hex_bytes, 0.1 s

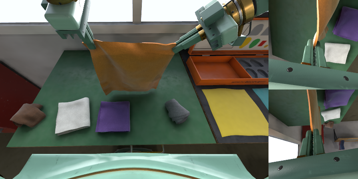R 132 184 274, -72 69 6, 6 15 -99, 4. L -128 169 272, 0 96 27, 1 27 -96, 3. Base. Head 0 57. Camera 1279, 0 84 54, 100 0 0

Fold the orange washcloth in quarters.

8017FC803800800800F278008017FC80D80180BFFF800800800800800
